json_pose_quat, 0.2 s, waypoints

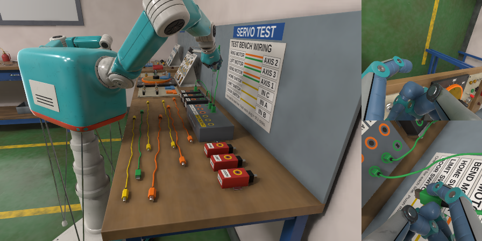R 404 -475 1102, 67 9 -74, 57 -70 43, 0, tips 0 26 79, 18 0 126, 0 19 126, 15 0 93. L 483 360 1030, 32 47 -82, -25 88 41, 0, tips 0 -26 79, 25 0 123, 0 -25 124, 15 0 92. Base. Camera -492 -868 1256, 78 49 -39, 54 -84 0
{"right": {"position": [0.404, -0.475, 1.102], "rotation": [0.100, 0.854, 0.374, 0.348], "gripper": 0.000, "thumb": [0.000, 0.026, 0.079], "index": [0.018, 0.000, 0.126], "middle": [0.000, 0.019, 0.126], "ring": [0.015, 0.000, 0.093]}, "left": {"position": [0.483, 0.360, 1.030], "rotation": [0.191, -0.083, 0.950, 0.232], "gripper": 0.000, "thumb": [0.000, -0.026, 0.079], "index": [0.025, 0.000, 0.123], "middle": [0.000, -0.025, 0.124], "ring": [0.015, 0.000, 0.092]}, "base": [0.000, 0.000, 0.000]}

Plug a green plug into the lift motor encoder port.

{"right": {"position": [0.431, -0.454, 1.097], "rotation": [0.102, 0.850, 0.371, 0.360], "thumb": [0.000, 0.023, 0.084], "index": [0.007, 0.001, 0.122], "middle": [0.000, 0.007, 0.122], "ring": [0.019, 0.000, 0.083]}, "left": {"position": [0.484, 0.359, 1.030], "thumb": [0.000, -0.023, 0.085], "middle": [0.000, -0.024, 0.124], "ring": [0.018, 0.000, 0.084]}}
